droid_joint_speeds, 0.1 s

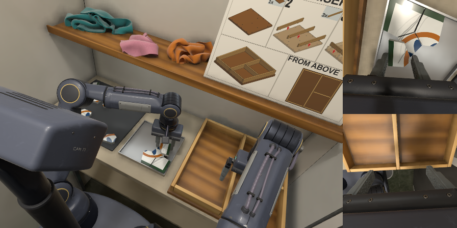R joints 1 -14 -2 86 -21 105 -9, 279 -362 173, 0 0 -100, 0 -100 0, 110. L joints -17 43 50 80 -41 91 -97, 390 -68 42, 0 0 -100, -22 98 0, 48. Torso joints 305. Base. Camera -87 -225 717, 68 21 -70, 41 -91 12

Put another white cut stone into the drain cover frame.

[0.00, 0.00, 0.00, 0.00, 0.00, 0.00, 0.00, 0.00, -0.10, 0.16, 0.08, -0.14, -0.11, 0.07, -0.53, 0.60, 0.000, 0.000, 0.000, 0.00]
